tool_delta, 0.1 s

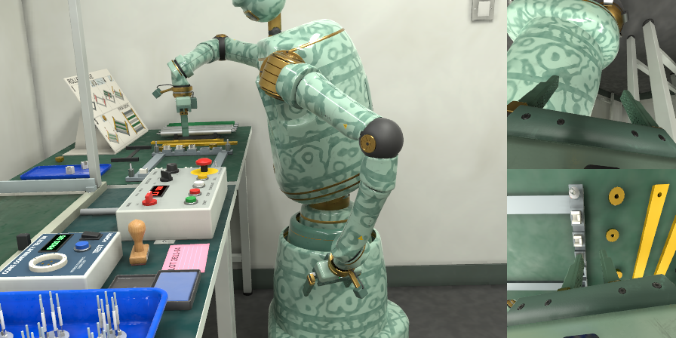R -243 331 1793, 0 100 -1, -16 1 99, 28. L 167 680 1325, -20 77 60, -95 1 -32, 110. Base. Camera 1165, -1 25 97, 100 4 0

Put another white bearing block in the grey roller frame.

R527542500499500467500 L500500500 B500500500
